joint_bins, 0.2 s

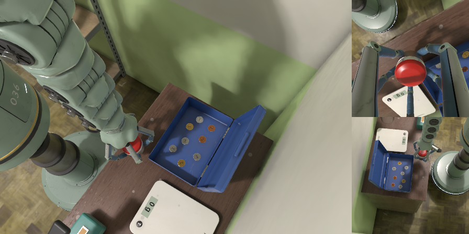R joints 22 22 2 29 16 -1 -4, 384 -144 83, 4 -1 -100, 80 -60 4, 56, tips 0 -34 191, 33 -11 191, 20 28 191, -20 27 191, -32 -10 190. Torso joints 347. Camera 494 -390 828, 4 39 -92, 98 -20 -4

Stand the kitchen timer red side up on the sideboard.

126 133 134 128 122 123 124 58 128 128 128 128 128 128 128 128 128 128 128 128 128 128 128 128
